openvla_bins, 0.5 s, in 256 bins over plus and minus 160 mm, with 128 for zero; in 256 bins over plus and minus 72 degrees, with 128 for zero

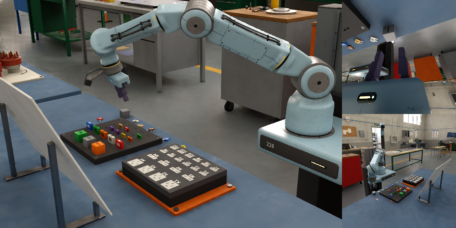R -175 -68 1511, 24 86 46, -48 -30 82, 35. Base. Camera 537, -2 -94 -35

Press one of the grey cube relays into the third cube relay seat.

127 139 132 139 134 110 124 128 128 128
